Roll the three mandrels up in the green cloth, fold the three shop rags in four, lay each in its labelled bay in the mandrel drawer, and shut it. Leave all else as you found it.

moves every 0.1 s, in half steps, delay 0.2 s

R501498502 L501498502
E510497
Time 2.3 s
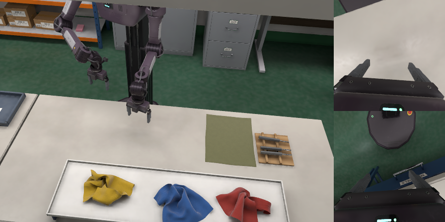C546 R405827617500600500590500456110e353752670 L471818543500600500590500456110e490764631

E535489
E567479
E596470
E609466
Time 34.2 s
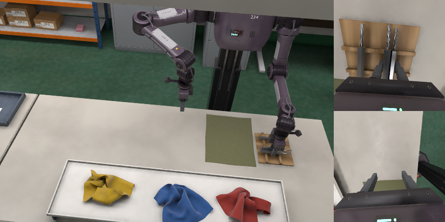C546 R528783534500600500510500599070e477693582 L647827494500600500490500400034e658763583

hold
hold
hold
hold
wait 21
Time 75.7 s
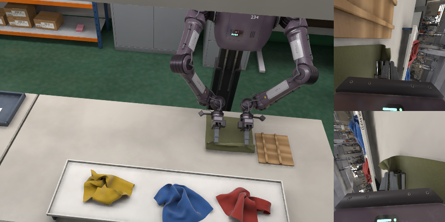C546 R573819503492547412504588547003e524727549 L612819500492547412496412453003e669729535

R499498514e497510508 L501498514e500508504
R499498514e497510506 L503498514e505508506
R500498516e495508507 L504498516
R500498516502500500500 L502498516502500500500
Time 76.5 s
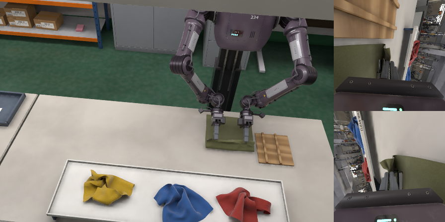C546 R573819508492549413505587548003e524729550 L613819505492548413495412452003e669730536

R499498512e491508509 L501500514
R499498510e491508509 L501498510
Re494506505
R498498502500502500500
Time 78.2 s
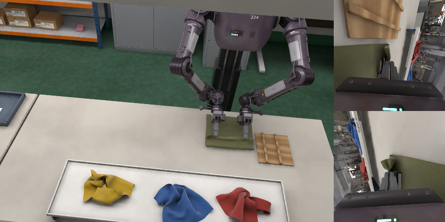C546 R574821515492550414504587550003e524735554 L613821511492549413496413451003e668736540

R500506518e503516512 L504504518e501514512
R500506516e503514512 L504506516e501514512
R500504518e501514512 L503506514e501512512
R502504518e501514514 L504506516e501512510
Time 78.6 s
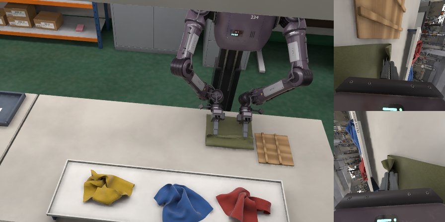C546 R574822518492550414504587550003e525738557 L614822514492550414496413450003e668739543

R502506516e499514514 L504506516e501512510
R501506512e497514514 L503504514e503510512
R501504508e495510513 L501502510e507510511
Re497506508
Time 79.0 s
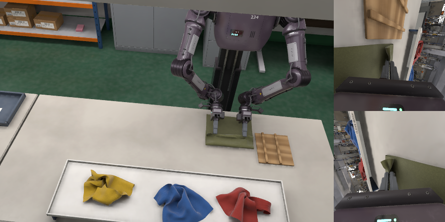C546 R574824521492550414504587550003e526741560 L614824517492550414496413451003e668741545

hold
hold
R498498502500500500505 L502500502500500498514
L502500504500500498506
R500498502500500500508 L500498504500500500508
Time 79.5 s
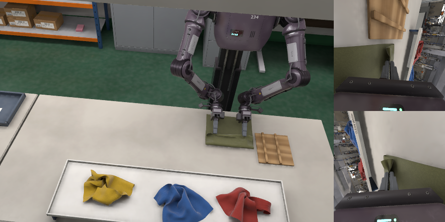C546 R575824521492550414504587550003e525742561 L614824517492550414495413451003e668742546

R500496502 L500496502
R502494500500500500511e493504507 L500492500e511502505
R500494500e489506511 L500492500e515504507
R500494500500500500504e489504511 L500492500500500500508e513504507
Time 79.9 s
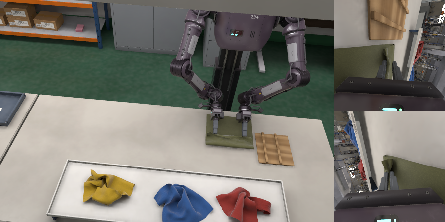C546 R575824521492550414504587550014e524742561 L614824517492550414495413451011e669742546

R502492500e491504509 L498492500e511502505
R500492502e493504509 L500494500e513504507
R501494506e495506511 L501494506e518512516
R506494516e492512521 L495492515500500502500e527522533
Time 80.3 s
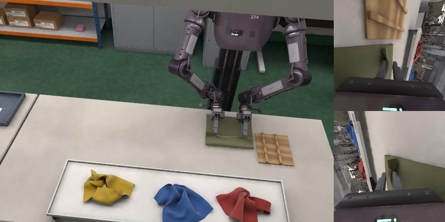C546 R574823521492550414504586550018e522743563 L614823517492550414495413450019e672743548

R519494528502500496500e474536565 L489492527502500504500e545540568
R509486525500500498500e455550611 L500488524500500500500e562548600
R490480519496500502500e461536596 L514484519e551534583
R488482517496500502500e481516552 L512484519496500498500e527516546
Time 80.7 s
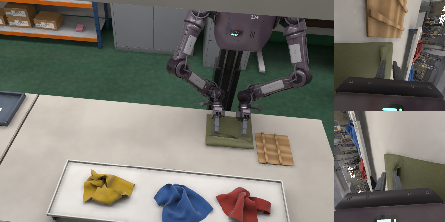C546 R577822524493552415506586551018e517750577 L612822520491551414496414449019e681751562

R497488514e494508525 L504488516e511510527
R499492510e498506516 L501492512500500500500e508508523
R495490511504500498500e483496514 L499490510506500499500e512502517
R487484509509500493500e463484512 L497482506510500499500e517496508
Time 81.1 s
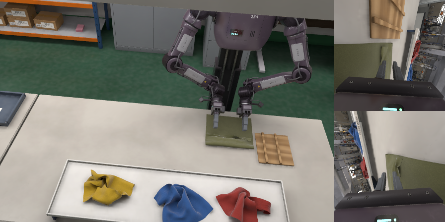C546 R575818528492550414505587550018e514753585 L615818524492550414495413450019e685754570

R477478508515498488500e439466514 L494472503518500498500e522490504
R468470505519498484500e421448512 L492464503526500497505e528488503
R464470506522498480500 L486464497530500497500e522488496
R462476506522498480508 L479470494530500497513
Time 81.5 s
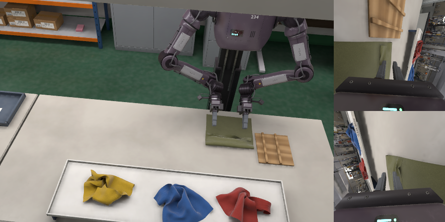C546 R571815529496558419510581557018e502746588 L614814524493559420494419441019e690752572

R466484505522494482500 L479476492530500499500
R475494507522492482520 L483486494530500499511
R479500508522490482500 L485490495530500497500
R481502510522488480526 L485490495530500497510
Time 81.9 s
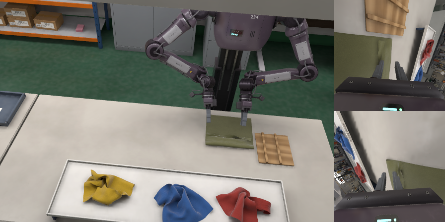C546 R564810530508570429519569570018e485729593 L610808523494576436493435424038e693751571

R481506508522488480500 L483490494530500499500
R481508508522488482511 L481494492530500497511
R479510508522488482500 L481496488530500497500
R479512508522488482511 L481494486528500499510
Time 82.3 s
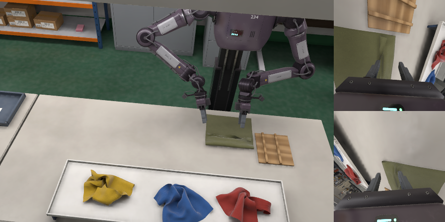C546 R559811531524578443521553582056e478718597 L606807521496589455492455411059e685759585

R477512506522488482500 L481494488528500497500
R479510506522490482511 L481492490530500497511
R479510506520490482500 L481490490530500497500
R477510508520488482510 L481490490530500497505
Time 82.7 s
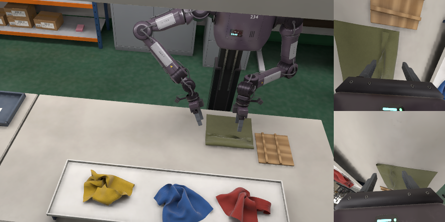C546 R554813532539582459520536591078e476712598 L601806518498597476491476403080e667764589

R477508508520488480500 L485490491524500498500
R479508508520488482511 L490494497518500500500
R481508508522488482500 L496496500
R482506506520490482506 L500496502502500500500
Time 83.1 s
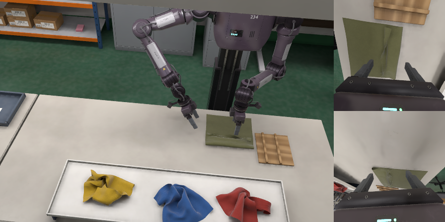C546 R548816534556580478515516598104e476711597 L597804516500600499491499400090e654763585

R486506505517492484500
R488504503513494489500
R494500503508496495500
hold
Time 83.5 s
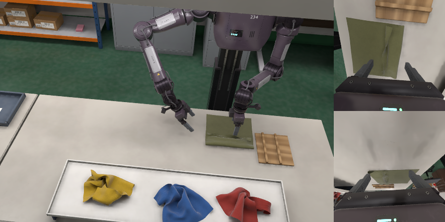C546 R544818535565575491510502599110e478713592 L596804516500600500491500400090e653763584

hold
hold
hold
L502500500
R504500500 L502500498
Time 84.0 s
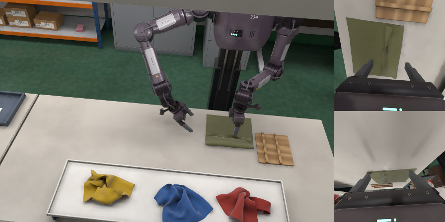C546 R544818535566575494509500600110e478713592 L596804516500600500491500400090e653763584

hold
R504500500
L504500502
hold
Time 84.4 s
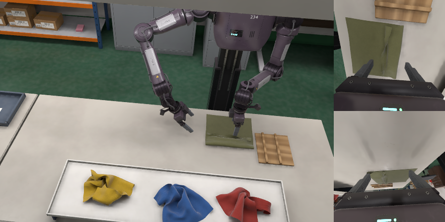C546 R544818534566575494509500600110e478714592 L596804515500600500491500400090e653763584

R500498502 L502500502500498500500
L500500500500490500500
L500502498500484500500
L498504496500476500500
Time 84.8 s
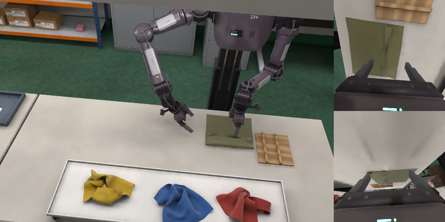C546 R544818534566575494509500600110e478714592 L596804515500600500496500400090e653763584

L496508496500468500503
L496508496500466500500
L496508498498466502500
L496508498498466502500
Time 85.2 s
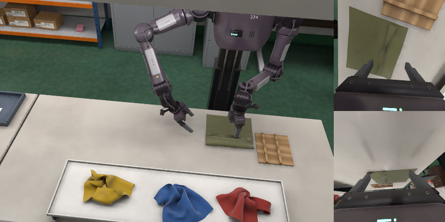C546 R544818534566575494509500600110e478714592 L595806514500600500519500402093e652763582

L496508496500466500495
L493506495500466500500
L493508495500466500500
L496508496500466500505
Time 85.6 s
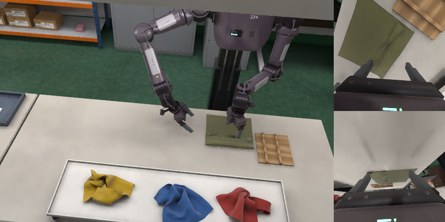C546 R544818534566575494509500600110e478714592 L594808513500600500541500409093e650762581

L496508496500466500500
L494508497500466500500
L494508497500466500500
L496508496500466500500
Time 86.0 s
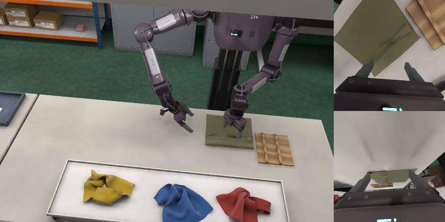C546 R544818534566575494509500600110e478714592 L592810511500600500566500425088e648761579

L496506496498468500500e481492488
L496506496498470500503e479492486
L498504498500482500500
L500500502500496500496
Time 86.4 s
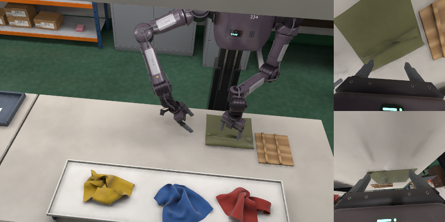C546 R544818534566575494509500600110e478714592 L590812510500600499581499441091e644760577

L502498502
hold
L502498502500500502506
L502498502
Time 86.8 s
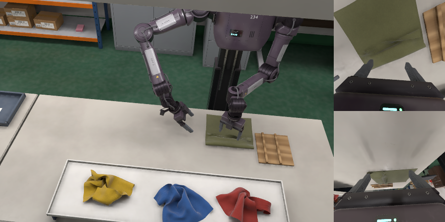C546 R544818534566575494509500600110e478714592 L590812510501600499582499443091e644760577

L502498502500500500500
hold
hold
hold
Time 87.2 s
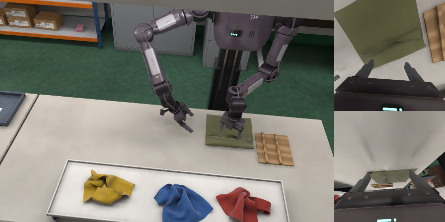C546 R544818534566575494509500600110e478714592 L590812510500600500582500443087e644760577

L502498502500500500503
L502498502500500500503
L502500502500500500496
hold
hold
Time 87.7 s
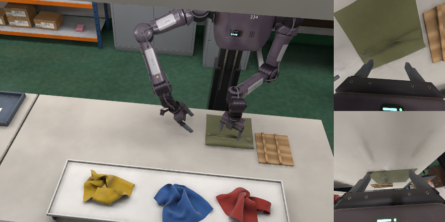C546 R544818534566575494509500600110e478714592 L590812510500600500582500443090e644760577

L502498502500500500506
hold
hold
L502498502
hold
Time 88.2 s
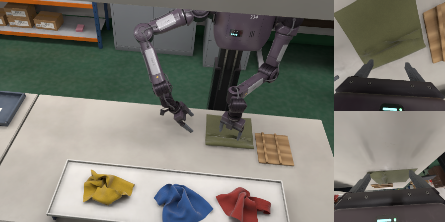C546 R544818534566575494509500600110e478714592 L590812510501600500582500443086e644760577

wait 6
L500500502496494502500
L500504502492488503500
L498508502488482505500
L498512500484478506500
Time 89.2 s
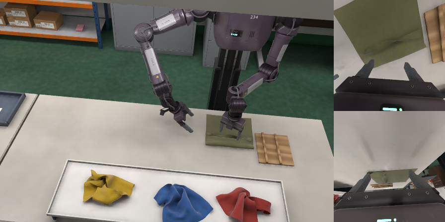C546 R544818534566575494509500600110e478714592 L590813510499600497585499447086e644760578

L498512498484476506500e503508528
L498512498484476506500
L500512498482476506500
L498512500482478506500e499504526
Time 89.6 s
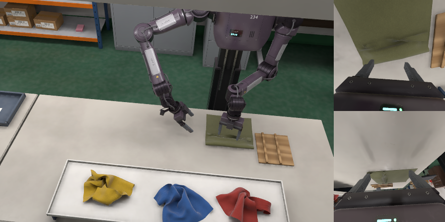C546 R544818534566575494509500600110e478714592 L589816509497599484594497465086e645762584

L498512500484476506500e504504524
L498512500485476508500e500504522
L498512498483478508500e502504520
L500512500484478506500e505502514
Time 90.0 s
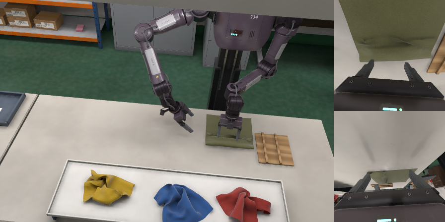C546 R544818534566575494509500600110e478714592 L588819509496596473598499481086e645763590

L502516500490486503500e499500508
L502522502e493500507
L500520502e494500503
L500512502e500500498
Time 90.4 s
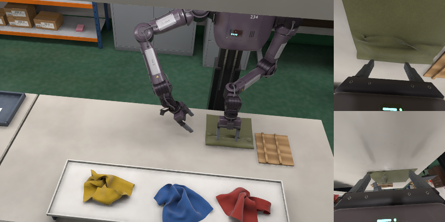C546 R544818534566575494509500600110e478714592 L588823509497594465600500492086e646763593

L500506502e500500498
Le498498498
hold
hold
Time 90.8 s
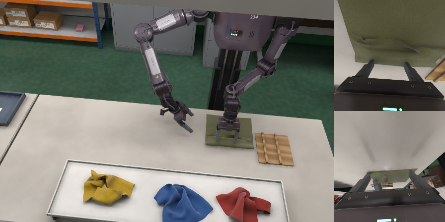C546 R544818534566575494509500600110e478714592 L588825509497594465600500491086e646763593

L502500502
L504502500
L504506500
L502508500
L502508502
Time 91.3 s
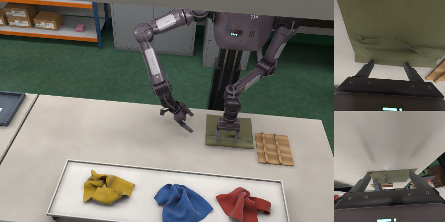C546 R544818534566575494509500600110e478714592 L588826508497594465600500491086e646763593

L502510502
hold
L504510502
L504510502
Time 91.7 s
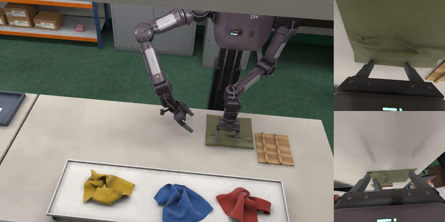C546 R544818535566575494509500600110e478714591 L588826508497594465600500491086e645763593

hold
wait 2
L504508504
L505508508
L503506512
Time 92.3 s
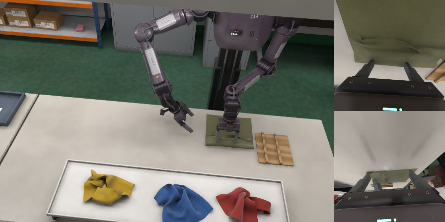C546 R544818535566575494509500600110e478714591 L588826508497594465600500491086e645763593

L504504516
L506504520
L506504521
L506504521
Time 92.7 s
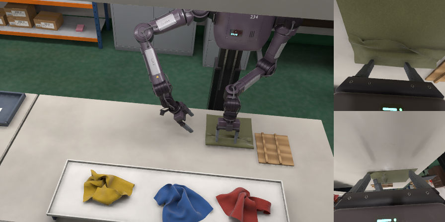C546 R544818534566575494509500600110e478714592 L588826510497594465600500491086e646764594

L506504520
L506504518
L506504518
L506504520
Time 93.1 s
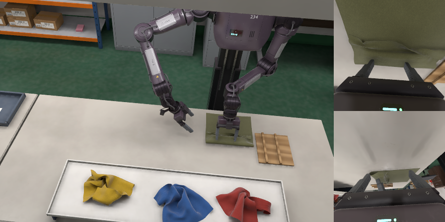C546 R544818534566575494509500600110e478714592 L588826513497594465600500491086e648764596

L504504522
L504504520
L504504518
L506504518
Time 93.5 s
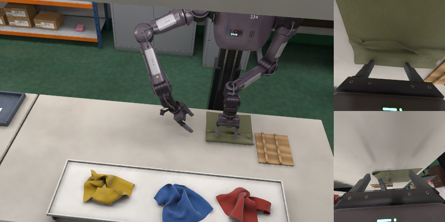C546 R544818534566575494509500600110e478714592 L588826517497594465600500491086e649764597

L506504520
L504504518
L503504514
L503504510
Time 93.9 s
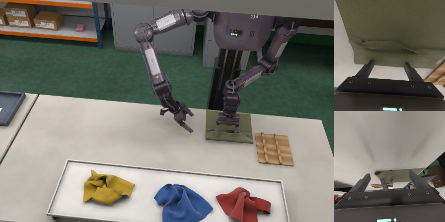C546 R544818534566575494509500600110e478714592 L589826519497594465600500491086e651764599

hold
hold
L504504500
L503504494
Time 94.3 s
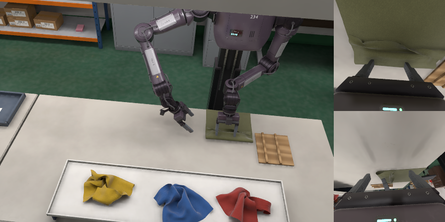C546 R544818534566575494509500600110e478714591 L589826520497594465600500491086e651764599

L501506486
L500506478
L501504474
L503504474
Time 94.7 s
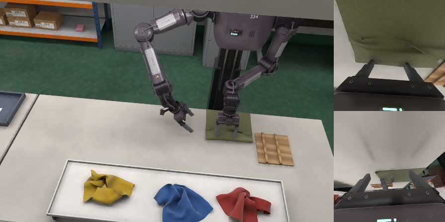C546 R544818535566575494509500600110e478714591 L588826517497594465600500491086e649764597

L501502474
L502502476
L502502482
L503502486
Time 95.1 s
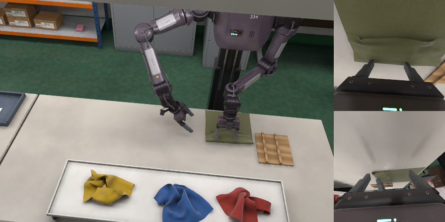C546 R544818534566575494509500600110e478714591 L588826511497594466600500491086e647764594

hold
hold
hold
hold
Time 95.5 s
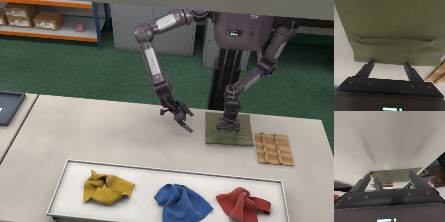C546 R544818534566575494509500600110e478714591 L588826509497594465600500491086e646763593

R505498506500500502500 L502484500
R509496509501500506500 L504464502500502500497
R514496515501500510500 L509454507500506498500
R518496520501500514500 L516458515502512496493
R520496522501500514500 L518472520501522494500
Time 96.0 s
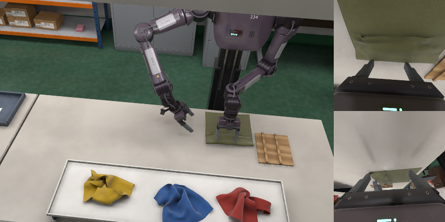C546 R545818536563577494509500600110e478713592 L589820510497594465599499489086e649764592

R518494520501500514500 L522488524503528492490
R516496521501498514500 L523498526503530492500
R514496521501498514500 L524500524503530492496
R516496522501500514500 L526498523503530492500
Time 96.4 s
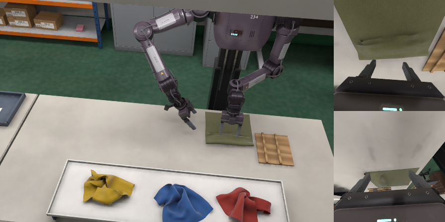C546 R549817540556583495509500600110e477712593 L592816514496595468596495473076e657764592

R516496522501500514500 L527496525503528492496
R518498522501500514500 L527496525503528492500
R520498520501500514490 L527496525503530490495
R524500520501500514500 L527496525503530490500
